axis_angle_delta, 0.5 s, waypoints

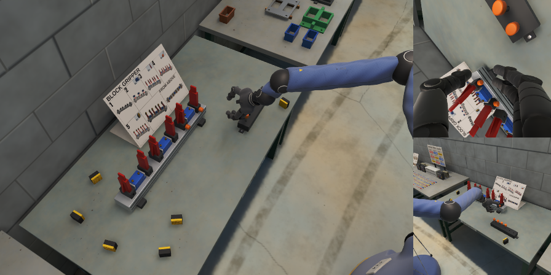R 954 -378 162, 65 -1 -76, -66 48 -57, 44, tips 0 -34 177, 15 33 178, -15 33 178. Base. Camera 299 433 1379, 41 -41 -82, -70 -71 0

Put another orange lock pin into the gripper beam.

position: -0.8 -11.3 0.0; rotation: -0.54 0.64 0.54 37.7; gripper: 4.4; index: 0.0 0.0 0.0; middle: 0.0 0.0 0.0
base: 0.0 0.0 0.0
